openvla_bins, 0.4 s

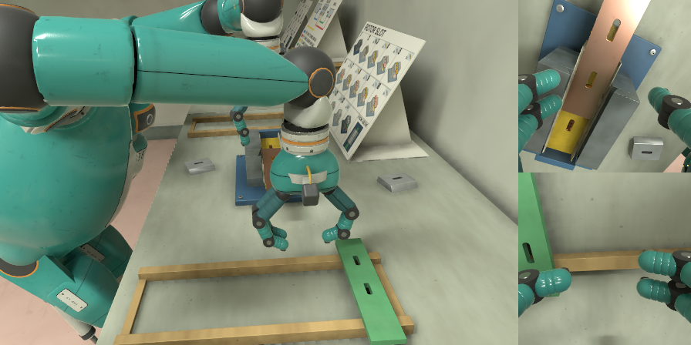R 65 100 585, 5 90 43, -100 6 -2, 48, tips 0 -33 129, 12 32 131, -12 32 131. L 16 -75 791, 5 90 42, -92 21 -34, 72, tips 0 45 145, 12 -44 147, -12 -44 147. Base. Camera 401, -5 -90 -43

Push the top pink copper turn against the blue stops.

127 119 146 128 128 128 97 128 128 128 128 128 128 128 128 128 122 119 148 125 80 105 147 128 128 128 128 128 128 128 128 128 128 128 128
